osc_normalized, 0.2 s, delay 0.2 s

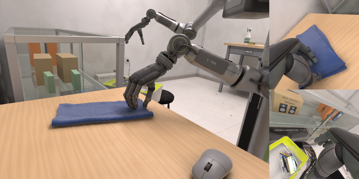R 687 -495 478, 0 0 -100, 100 0 0, 114, tips 18 -13 147, 25 124 148, 5 125 149, -15 125 145, -33 123 122. L 478 347 316, 5 2 -100, -88 -47 -5, 30, tips 18 -31 148, 25 -79 149, 5 -79 149, -15 -80 145, -33 -82 130. Camera 371 958 577, 19 -93 -32, -98 -22 5

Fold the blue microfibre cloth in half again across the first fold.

[0.000, 0.000, 0.000, 0.000, 0.000, 0.000, -1.00, 0.000, 0.000, 0.000, 0.000, 0.000, 0.000, 0.000, 0.000, 0.000, 0.000, 0.000, 0.000, 0.000, 0.000, 0.000, 0.004, -0.003, -0.016, 0.000, 0.000, 0.000, 0.47, 0.000, 0.000, 0.000, 0.000, 0.000, 0.000, 0.000, 0.000, 0.000, 0.000, 0.000, 0.000, 0.000, 0.000, 0.000]
